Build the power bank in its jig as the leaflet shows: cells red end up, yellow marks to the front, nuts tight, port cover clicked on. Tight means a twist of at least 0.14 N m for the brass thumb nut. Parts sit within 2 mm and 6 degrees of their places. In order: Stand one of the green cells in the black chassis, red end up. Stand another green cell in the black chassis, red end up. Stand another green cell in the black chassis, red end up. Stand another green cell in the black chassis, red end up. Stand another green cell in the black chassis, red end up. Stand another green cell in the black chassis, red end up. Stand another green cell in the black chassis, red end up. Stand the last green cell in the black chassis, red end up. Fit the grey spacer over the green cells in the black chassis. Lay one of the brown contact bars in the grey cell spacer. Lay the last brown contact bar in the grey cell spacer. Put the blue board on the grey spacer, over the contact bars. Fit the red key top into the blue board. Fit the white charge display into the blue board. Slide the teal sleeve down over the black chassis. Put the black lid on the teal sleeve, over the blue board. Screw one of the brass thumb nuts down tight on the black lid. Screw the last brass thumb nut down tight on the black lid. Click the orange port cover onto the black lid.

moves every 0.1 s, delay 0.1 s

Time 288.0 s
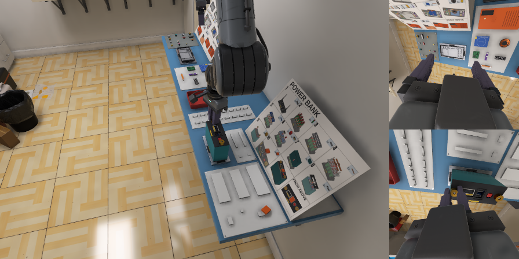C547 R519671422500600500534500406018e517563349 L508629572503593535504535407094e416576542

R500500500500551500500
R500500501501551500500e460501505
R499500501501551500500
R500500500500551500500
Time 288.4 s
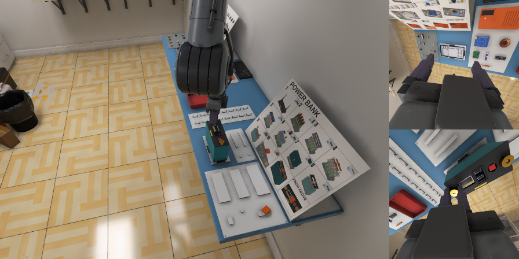C547 R518671422500600500450500413019e499564351 L508629572503593535504535407094e416576542

R500500500500552500500e453500518
R500500500500548500500
R500500500499540500500
R500500500499529500500
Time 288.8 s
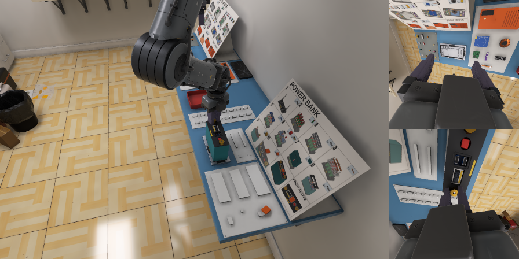C547 R518671422499600500407499462019e480564360 L508629572503593536504535407094e416576542

R500500500500514499500
R500500499
R500500499500500500500e503500498
hold
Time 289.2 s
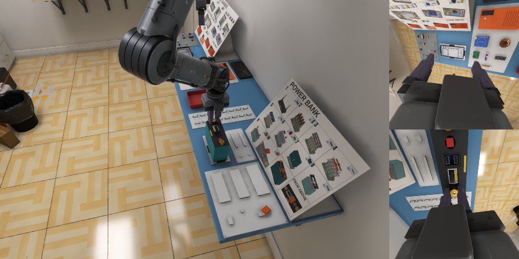C547 R518671422500600500405500469019e477563362 L508629572503593536504535407094e416576542

hold
R500500499500500500514
R500500499500500500509
hold
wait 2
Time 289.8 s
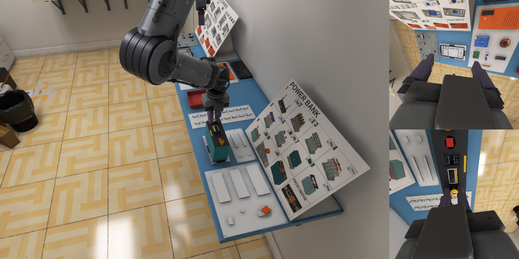C547 R518671422500600500405500469026e477563361 L508629572503593536504535407094e416576542

R500500500
R500499500500499500500
R501496498500498500500
R504493493500495501506
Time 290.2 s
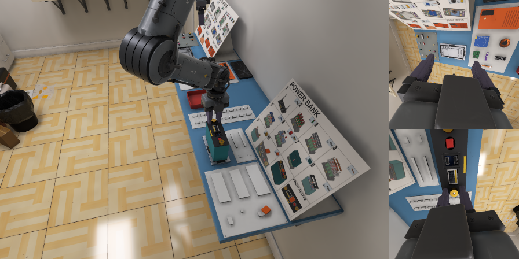C547 R519670422500600500405500468028e477563361 L508629572503593536504535407094e416576542

R510491484500489502500
R517490474501482502500
R523492463501473501500e512491482
R528495457500467500500e526492475
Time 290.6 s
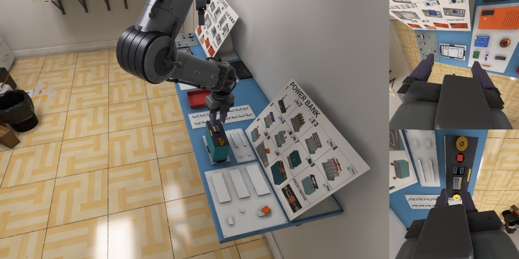C547 R525667411498600501418499443034e479559356 L507629572503593536504535407094e416576542

R532497452499465501500e534491473
R530498450499466502500e539487472
R529498447500469503500e541483472
R526499444501472505500e541481475
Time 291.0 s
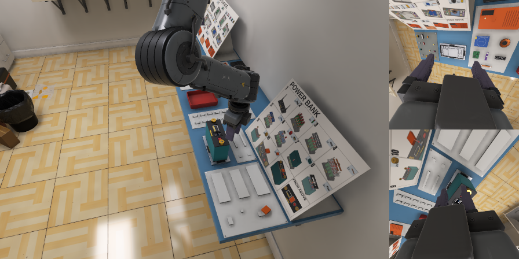C547 R539665389496600498456497410034e495553343 L508629572503593535504535407094e416576542

R523499442502474507500
R522499443502474508500
R522502445502474509500
R522508450501473510500
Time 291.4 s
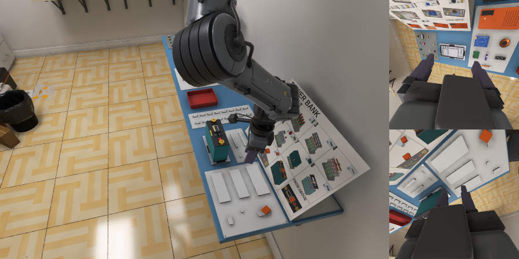C547 R548665367487599498491497400034e513545336 L508629572503593535504535407094e416576542

R522515456500471509500
R521523463499469508500
R518532470498469508500
R515537476498471508500
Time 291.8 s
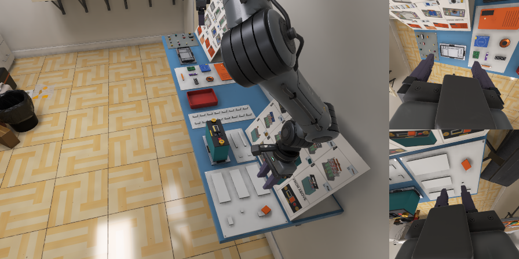C547 R557673348476596489536499407034e531551341 L508629571503593536504535407094e416576542

R511538483499475506500
R507534489500482504500
R503524494500489502500
R501513498500495500500
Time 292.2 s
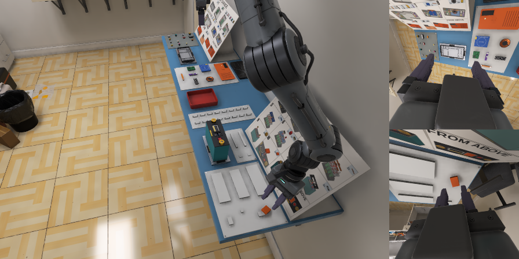C547 R562689341472594480565503424034e539562353 L508629572503593536504536407094e416576542

R500506499500498500500
hold
hold
R500500501
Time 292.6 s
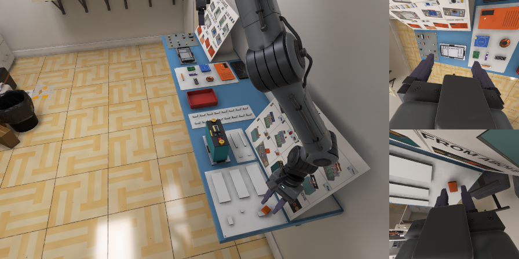C547 R562691340473594480566503425034e539563354 L508629572503593536504535407094e416576542

hold
hold
hold
R498507500499500500500
R496513500499501500500
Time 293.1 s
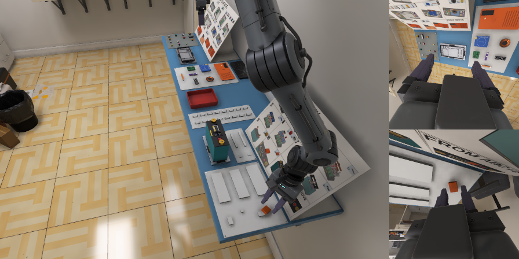C547 R562692340473594479566503425034e539564355 L508629571503593535504535407094e416576542

R496513501
R498509499
R499505498
hold
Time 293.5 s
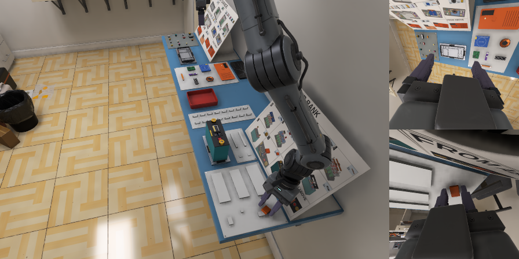C547 R560696340473594479566503425034e540567359 L508629572503593536504535407094e416576542

R500500500
R501500501500500499466
hold
hold
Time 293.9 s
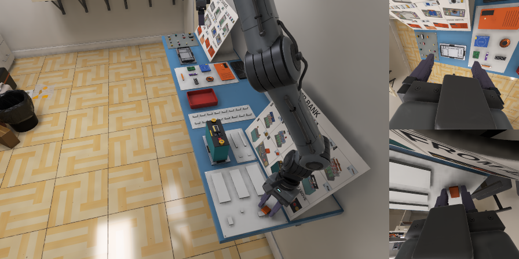C547 R560696340473594479566502425034e540567359 L508629572503593536504535407094e416576542

hold
hold
hold
hold
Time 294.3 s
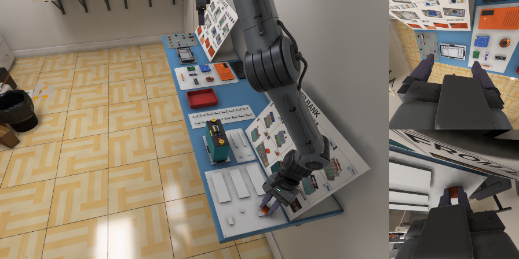C547 R560696340473594479566502425021e540567359 L508629572503593536504535407094e416576542

hold
R499495500
R499489501
R498479503500502499500
R496470508501504498500
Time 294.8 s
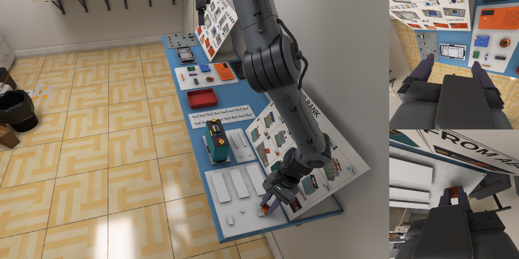C547 R560691341474594479565501424021e537563353 L508629572503593536504535407094e416576542

R492461513502506497500
R489456520503508495500
R485458527503508495500
R481464533503509495500
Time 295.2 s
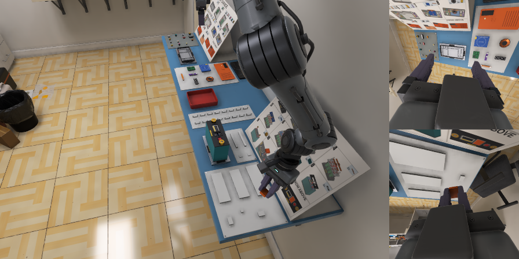C547 R555673349479597485557499418021e530546338 L508629571503593535504535407094e416576542

R477474540503509495500
R474483545503509494500
R473491548503509494500
R472497548503509494500
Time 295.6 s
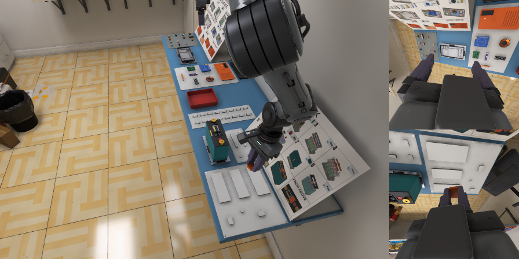C547 R544665368486599491545498411021e522541334 L508629572503593535504535407094e416576542

R471500549503509494500
R471501550503509494500
R471502549503509494500
R472503547502509494500
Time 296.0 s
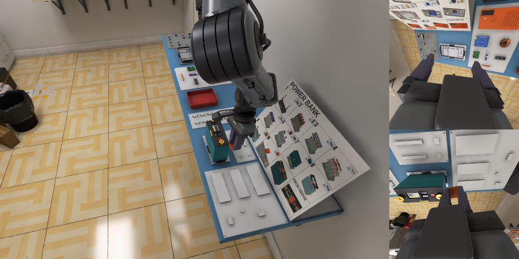C547 R530665393495600497530499405021e509547337 L508629572503593536504535407094e416576542

R476505541502507495500
R482507534502506496500e486513510
R488507522501504497500
R493506512501502498500
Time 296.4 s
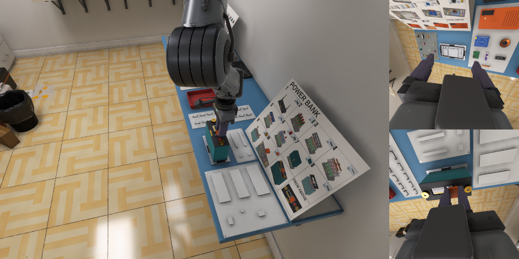C547 R523668405500600499523499403021e501553341 L508629572503593536504535407094e416576542

R497504504
hold
R500500500
hold
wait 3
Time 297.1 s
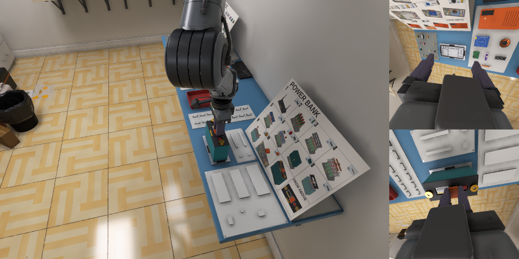C547 R522669406500600500522499403021e501554342 L508629572503593536504535407094e416576542

R500500500500501500500
R500501499500502500500
R500502499500502500500
R501504499
R501505500
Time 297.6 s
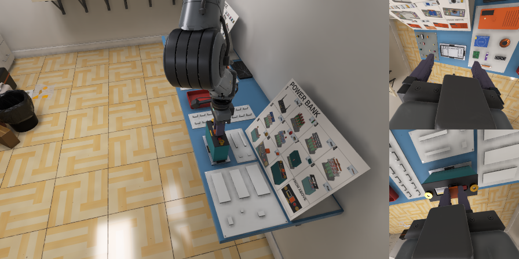C547 R522670406500600499520499402021e500554343 L508629572503593536504535407094e416576542

R500505500
R500505500
R500504500
R500500500
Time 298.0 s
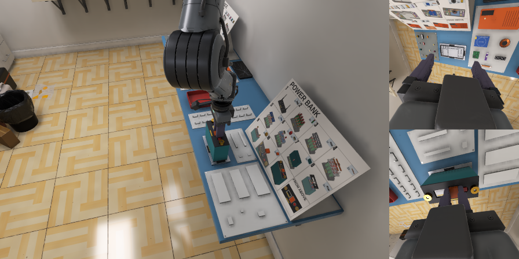C547 R522671406500600500520500402021e500555343 L508629572503593535504535407094e416576542

hold
hold
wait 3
R500500500500500500514
R500500500500501500507
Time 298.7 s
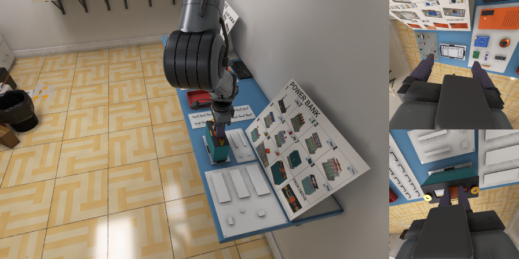C547 R522671406500600500520500402021e500555343 L508629572503593536504535407094e416576542

hold
hold
hold
hold
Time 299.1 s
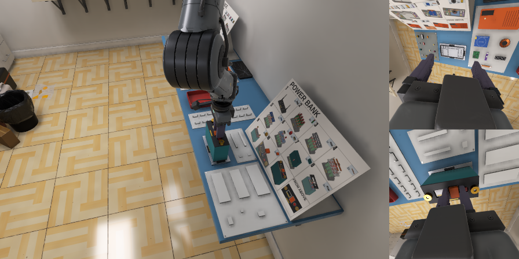C547 R522671406500600500520500402028e500555343 L508629572503593536504535407094e416576542

hold
R500498500
R500494500
R499487499
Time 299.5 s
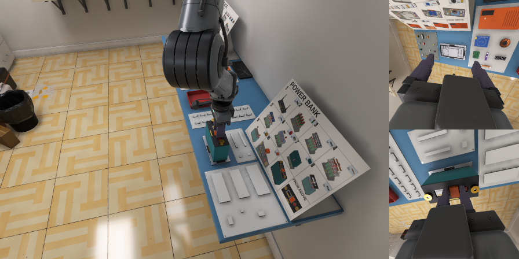C547 R522670406500600500519500402028e500554343 L508629572503593536504535407094e416576542

R496481499
R490474497
R484467496
R481465496e513472482
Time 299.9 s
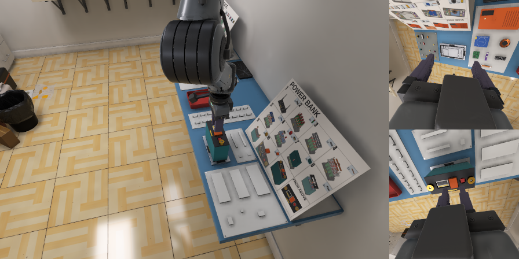C547 R517656404500600500519500402028e500546337 L508629572503593535504535407094e416576542

R479467496e528473483
R483474496e531479487
R488483497e526488494
R493491499e517495498
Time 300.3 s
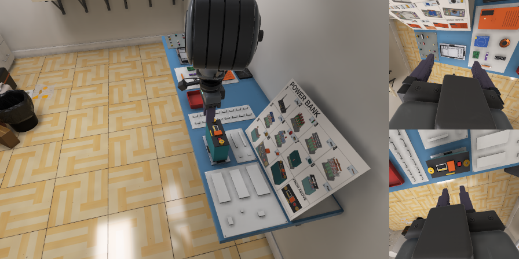C547 R511647403500600500519500402028e512537332 L508629572503593535504535407094e416576542

hold
hold
hold
hold
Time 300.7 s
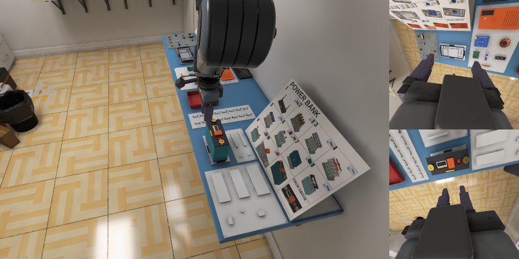C547 R510646403500600500519500402028e513536331 L508629572503593536504535407094e416576542

hold
hold
hold
hold
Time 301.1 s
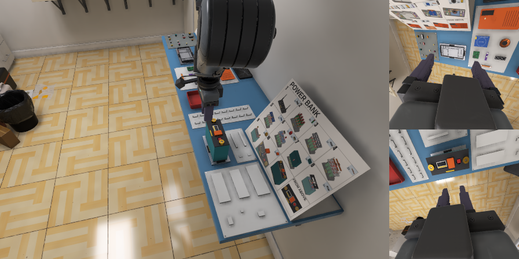C547 R510646403500600500519500402028e513536331 L508629572503593536504535407094e416576542

hold
hold
hold
hold
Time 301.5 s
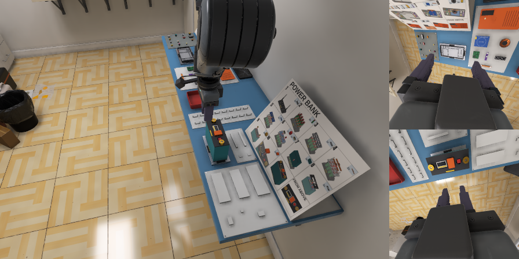C547 R510646403500600500519500402028e513536331 L508629572503593536504535407094e416576542

done
